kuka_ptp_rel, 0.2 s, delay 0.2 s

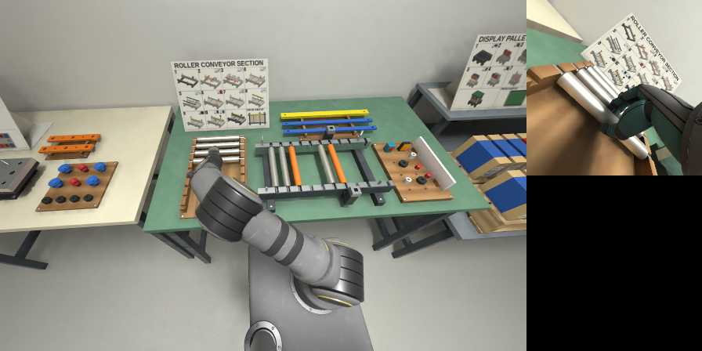R joints -71 50 -35 96 -82 18 131, 537 312 840, 34 0 -94, 94 0 34, 20, tips 13 22 104, 20 55 106, 5 55 105. Torso joints 505. Base. Camera 11 155 1466, 57 -4 -82, -7 -100 0

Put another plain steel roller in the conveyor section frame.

PTP_REL {A1 0.93, A2 -3.18, A3 1.28, A4 0.41, A5 2.62, A6 1.22, A7 -5.15}
GRIP(5.1)
